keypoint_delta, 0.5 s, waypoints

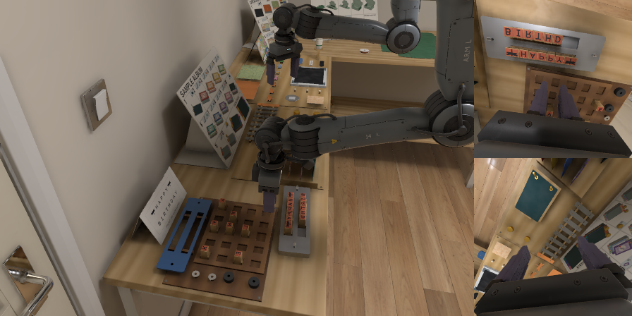R 150 526 1220, 0 100 0, -84 0 -55, 94. L 73 655 709, 0 100 0, -20 0 -98, 24. Base. Camera 735, -1 58 81, 100 2 0

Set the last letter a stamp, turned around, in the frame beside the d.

R500500500 L464501506525499503477499500 B500500500
